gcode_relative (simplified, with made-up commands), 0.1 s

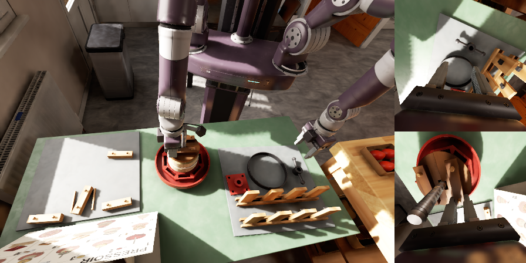R 411 -153 178, 1 0 -100, 95 32 0, 19. L 256 330 161, 0 0 -100, 88 48 0, 56. Base. Camera 744 -41 760, -60 -6 -80, -22 97 9

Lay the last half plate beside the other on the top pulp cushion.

T1 G91 G1 X-0.2 Y0.1 Z-2.4 A0.0 B0.0 C0.0 S0.2
